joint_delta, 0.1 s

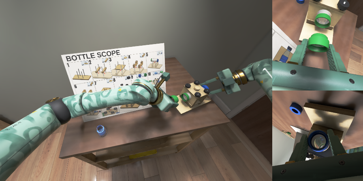R joints 63 48 -30 65 139 -113 95, 599 -335 828, 7 74 -67, -78 -37 -50, 42. L joints 74 12 -75 104 60 -65 -135, 508 -147 835, 33 -71 -62, -88 -46 6, 43. Torso joints 191. Base. Head 3 48. Camera 214 4 1222, 67 3 -74, 5 -100 0

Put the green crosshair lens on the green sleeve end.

R500500500500501500501497 L499485493469475530450498 B500500500
